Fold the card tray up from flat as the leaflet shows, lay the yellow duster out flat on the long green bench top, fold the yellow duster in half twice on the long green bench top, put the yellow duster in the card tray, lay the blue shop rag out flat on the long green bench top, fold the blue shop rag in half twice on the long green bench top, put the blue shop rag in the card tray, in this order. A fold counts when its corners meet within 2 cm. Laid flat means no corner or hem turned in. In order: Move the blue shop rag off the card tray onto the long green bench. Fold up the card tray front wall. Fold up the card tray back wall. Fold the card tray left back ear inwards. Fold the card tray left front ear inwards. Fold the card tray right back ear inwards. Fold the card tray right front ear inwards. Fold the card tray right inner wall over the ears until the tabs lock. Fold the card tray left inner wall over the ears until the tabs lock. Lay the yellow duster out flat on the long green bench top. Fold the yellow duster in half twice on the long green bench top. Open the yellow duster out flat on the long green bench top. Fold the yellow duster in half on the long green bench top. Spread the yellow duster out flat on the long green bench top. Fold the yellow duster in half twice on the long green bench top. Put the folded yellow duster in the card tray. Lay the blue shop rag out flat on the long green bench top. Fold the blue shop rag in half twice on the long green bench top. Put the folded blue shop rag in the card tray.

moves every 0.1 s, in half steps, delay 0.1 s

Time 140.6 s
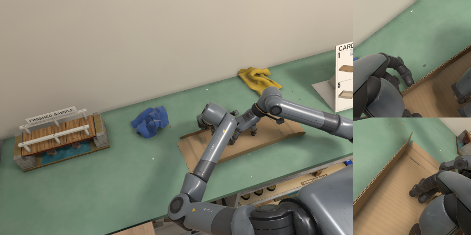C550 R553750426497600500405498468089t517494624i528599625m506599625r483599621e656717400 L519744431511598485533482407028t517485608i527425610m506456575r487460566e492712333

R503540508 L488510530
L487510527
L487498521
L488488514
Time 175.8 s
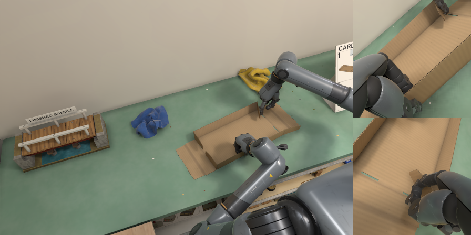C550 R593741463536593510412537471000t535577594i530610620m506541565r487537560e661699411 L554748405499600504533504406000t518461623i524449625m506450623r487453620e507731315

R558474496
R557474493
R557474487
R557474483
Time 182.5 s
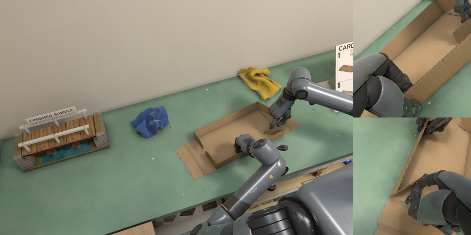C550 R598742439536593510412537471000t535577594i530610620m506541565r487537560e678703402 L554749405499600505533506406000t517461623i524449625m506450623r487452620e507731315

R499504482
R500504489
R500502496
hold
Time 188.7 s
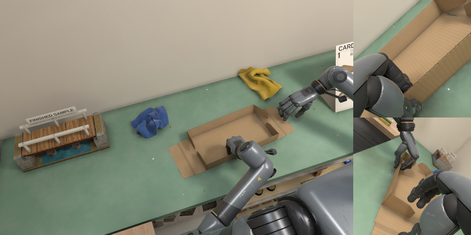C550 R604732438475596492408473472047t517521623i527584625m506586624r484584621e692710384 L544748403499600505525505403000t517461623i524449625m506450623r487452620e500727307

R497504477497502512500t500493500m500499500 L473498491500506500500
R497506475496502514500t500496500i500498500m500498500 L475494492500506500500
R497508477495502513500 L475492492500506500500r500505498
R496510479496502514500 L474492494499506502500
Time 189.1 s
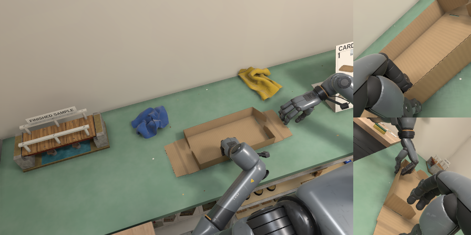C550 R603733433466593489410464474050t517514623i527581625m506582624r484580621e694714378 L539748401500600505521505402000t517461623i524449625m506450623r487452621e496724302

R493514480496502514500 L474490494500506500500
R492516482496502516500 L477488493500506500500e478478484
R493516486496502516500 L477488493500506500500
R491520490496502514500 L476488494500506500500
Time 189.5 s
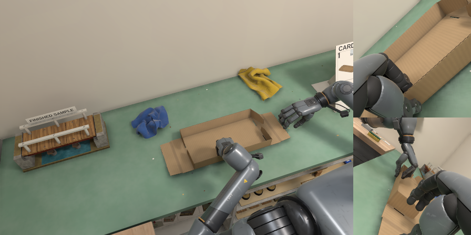C550 R602736429455589487415454477050t517514624i527580625m506580624r484580621e694718372 L533745399499600504516504401000t517461623i524449625m506450623r487452621e492721299

R489522491496502514500 L476488494500506500500
R488522493496502514500 L477486493500506500500
R490522494496502514500 L479486493500504500500
R490522494496500514500 L479488493500504500500
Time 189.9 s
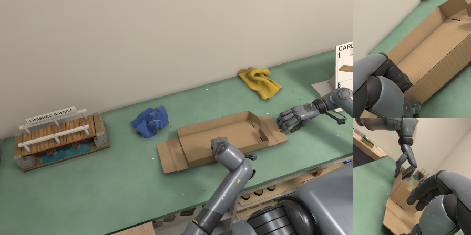C550 R599740427446583486419445479050t517514624i527580625m506580624r484580621e692722368 L528743398500600505511505401000t517461623i524449625m506450623r487452621e489716295

R489520495497500512500 L481488494500504500500
R491518496497502512500 L481490494500506500500
R493516497496502509500 L484492496
R494510498498502506500 L488494497
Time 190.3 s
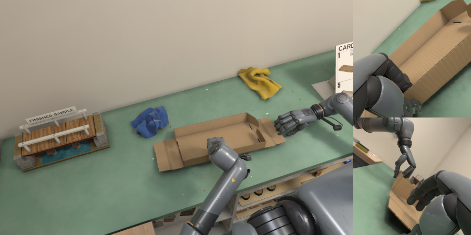C550 R597744426439577484425437481050t517514624i527580625m506580624r484580621e689726364 L524740397500600505508505400000t517461623i524449625m506450623r487452621e486713292

hold
R500502500
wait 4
Lr500506497
R503498499
hold
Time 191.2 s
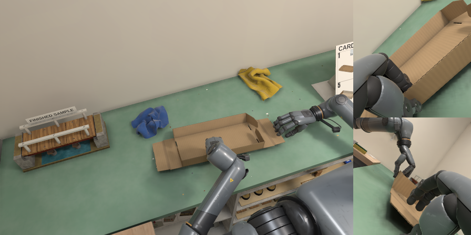C550 R596745426437576484426435482050t517514624i527580625m506580624r484580621e688727363 L523740397500600505508505400000t517461623i524449625m506450623r487452621e486712291

R501500498
hold
hold
R493500497 L498496499
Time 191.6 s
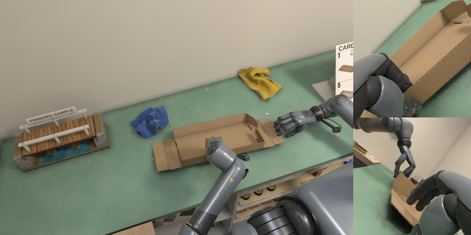C550 R596745425437576484426436482050t517514624i527580625m506580624r484580621e688727363 L523740397500600505508505400000t517461623i524449625m506450623r487452621e486712291

R486500496502500501500 L498494499
R484500496 L500494500
R484500496 L500492500
R483500495 L502492501
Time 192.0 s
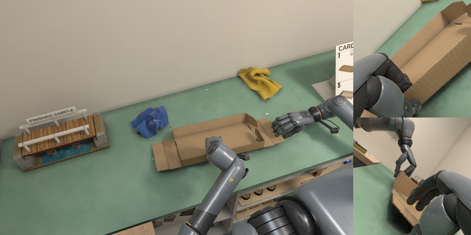C550 R594745425437576485426435482050t517514624i527580625m506580624r484580621e687727363 L523739397500600505508505400000t517461623i524449625m506450623r487452621e486712291

R484500496 L500494500
hold
R498500499
hold
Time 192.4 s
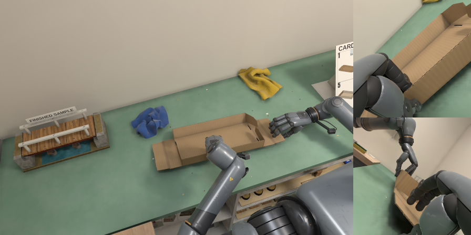C550 R591745424437576485426435482050t517514624i527580625m506580624r484580621e686728364 L523738397500600505508505400000t517461623i524449625m506450623r487452621e485711292

hold
R496500498
R492500499
R488500497
R488498497
R486498496
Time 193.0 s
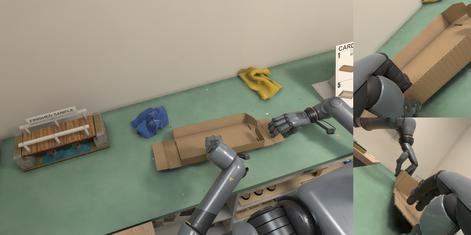C550 R590745424437576485426435482050t517514624i527580625m506580624r484580621e685728364 L523738397500600505508505400000t517461623i524449625m506450623r487452621e485711292

R486498498
R486498498
R486498498
R486500496500502500500
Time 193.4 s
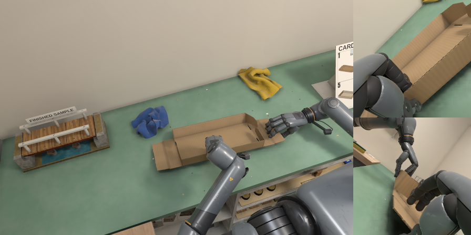C550 R586745423437576485426435482050t517514624i527580625m506580624r484580621e684728365 L523738397500600505508505400000t517461623i524449625m506450623r487452621e485711292

R488500497
R492500499
R494500500
R496500498
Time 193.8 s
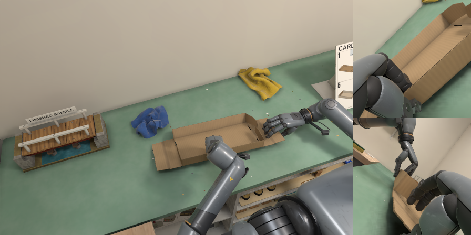C550 R584745423437576485426436482050t517513624i527580625m506580624r484580621e683729365 L523738397500600505508505400000t517461623i524449625m506450623r487452621e485711292

L502500501500502500500
hold
Rt500501500
hold
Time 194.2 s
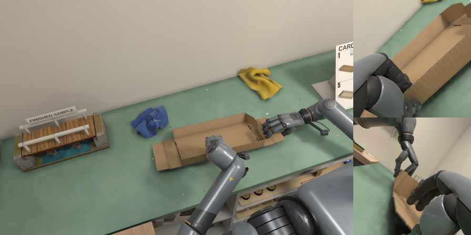C550 R584745423437576485426435482050t517513624i527580625m506580624r484580621e683729365 L523738397500600505507505400000t517461623i524449625m506450623r487453621e485711292

L501504498
Rt501501500 L501510498
L500516500
L500518500
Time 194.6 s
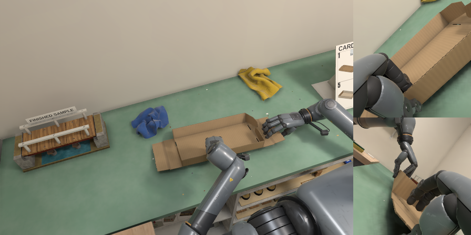C550 R584745423437576485426435482050t517513624i527580625m506580624r484580621e683729365 L523739397500600505507505400000t517461623i524449625m506450623r487453621e486712291

Rt500501500 L500520500
L499522502
L499522502
Rt500501500 L500520500
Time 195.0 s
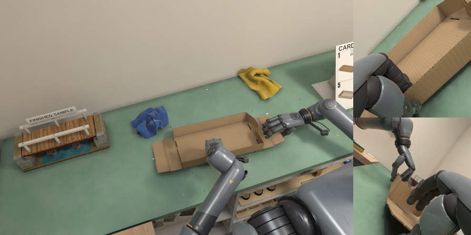C550 R584745423437576485426435482050t517513624i527580625m506580624r484580621e683729365 L523744397500600505507505400000t517461623i524449625m506450623r487453621e487713290

L500518500
L500516500
L498512499
L498510499
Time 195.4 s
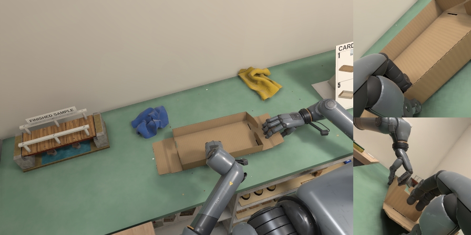C550 R584745423437576485426435482050t517514624i527580625m506580624r484580621e683729365 L523747397500600505507505400000t517461623i524449625m506450623r487452621e488714289

L500506500
hold
Rt499501500
hold
hold
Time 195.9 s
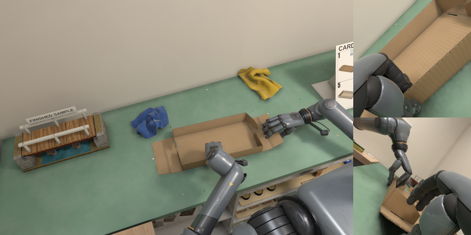C550 R584745423437576485426435482050t517514624i527580625m506580624r484580621e683729365 L523748397500600505507505400000t517461623i524449625m506450623r487453621e488714289

L500506500
L500512500
L500514500
L500516500
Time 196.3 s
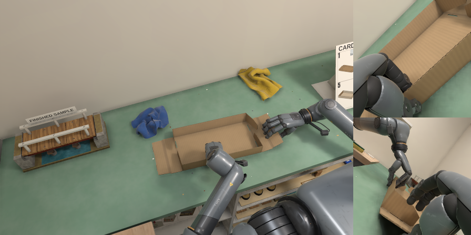C550 R584745422437576486426435482049t516514624i527580625m506580624r484580621e683729365 L523749397500600505507505400000t517461623i524449625m506450623r487453621e488714289

R499500502501500498500t501500500 L500518500
L500520500
hold
hold
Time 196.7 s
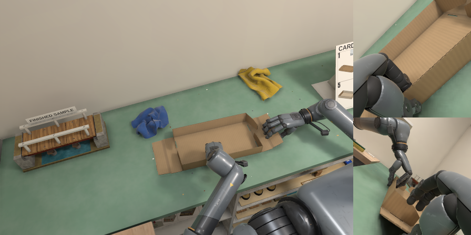C550 R584744422438577486425436482050t517513624i527580625m506580624r484580621e683729365 L523749397500600506507506400000t517461623i524449625m506450623r487453620e488714289

hold
R495498502 L498522499
R493492501
R491488501e503494508
R489486500
R489484500
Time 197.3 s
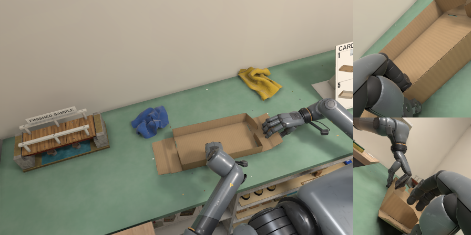C550 R583743422438577486425436482050t517513624i527580625m506580624r484580621e684728366 L523749397500600506507506400000t517461623i524449625m506450622r487453620e488714289

R489482500
R488482502
R490484502
R490484502t500502500
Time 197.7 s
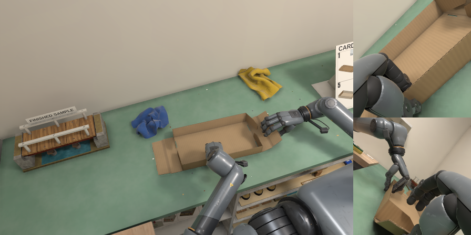C550 R581739422438577486425436482051t517513624i527580625m506580624r484580621e684728367 L523749397500600506507506400000t517461623i524449625m506450622r487453620e488714289

R489484500t500502500
R487484499
R485484500t500503500
R485486500
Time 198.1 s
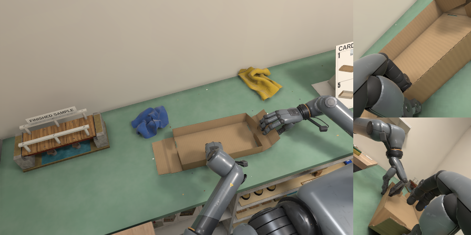C550 R579735421438577486425436482051t517513624i527580625m506580624r484580621e683727369 L523749397500600506507506400000t517461623i524449625m506450622r487453620e488714289

R485488500
R483488499
R483488499
R483488499
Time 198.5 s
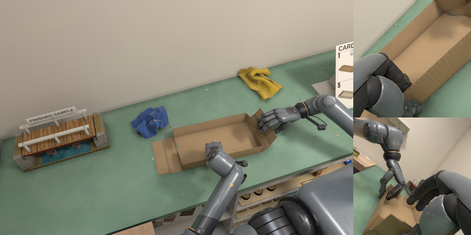C550 R576732420438577486425436482050t517514624i527580625m506580624r484580621e682727370 L523749397500600506507506400000t517461623i524449625m506450622r487453620e488714289

R481490499
R481492499
R481492499
R481492499
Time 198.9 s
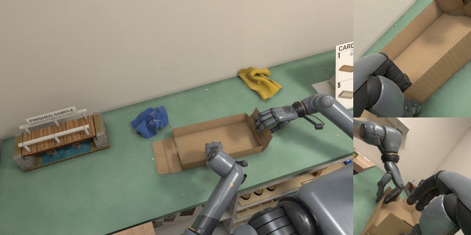C550 R572730420438577486425436482050t517514624i527580625m506580624r484580621e681727372 L523749397500600506507506400000t517461623i524449625m506450622r487453620e488714289

R481494499
R480496500
R480496500
R480496500
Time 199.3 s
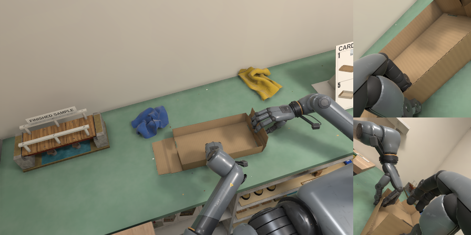C550 R569728419438577486425436482050t517514624i527580625m506580624r484580621e679727374 L523749397500600506507506400000t517461623i524449625m506450622r487453620e488714289

R481498499
R485500500
R489500500
hold
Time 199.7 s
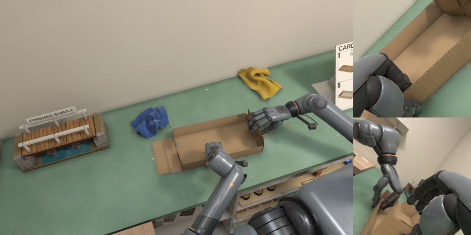C550 R565727418438577486425436482050t517514624i527580625m506580624r484580621e677728375 L523749397500600506507506400000t517461623i524449625m506450622r487453620e488714289

hold
Rt501501500
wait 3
R496502505t500501500
R495504507
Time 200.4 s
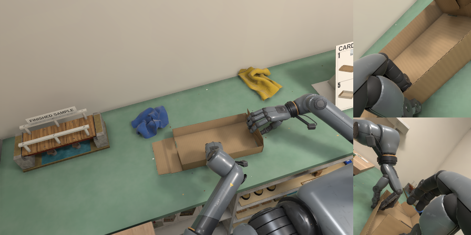C550 R565727418438577486425436482050t517514624i527580625m506580624r484580621e677728375 L523749397500600506507506400000t517461623i524449625m506450622r487453620e488714289

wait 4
Rt499500500
hold
hold
hold
R505504504
R512506507
